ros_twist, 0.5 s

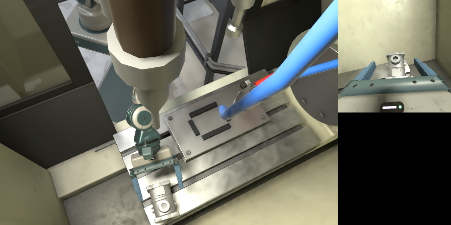R 653 496 121, 67 49 -56, 59 -81 -1, 110. Camera 770 564 943, -40 -14 -91, -33 94 0

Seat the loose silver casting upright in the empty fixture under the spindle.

twist: {linear: {x: 0.036, y: 0.024, z: -0.102}, angular: {x: 0.00, y: 0.02, z: -0.02}}
gripper: {position: 0.092}
